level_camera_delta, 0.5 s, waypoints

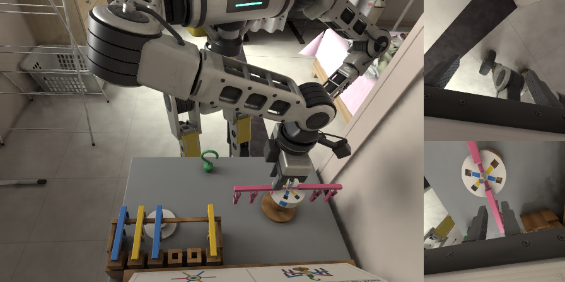R 177 455 303, 0 100 0, 0 0 -100, 24. L 376 763 652, 0 100 0, -76 0 -65, 110. Base. Camera 1405, 6 74 66, 100 -7 0

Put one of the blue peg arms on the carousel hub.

R402497447500569500500 L500500500 B500500500
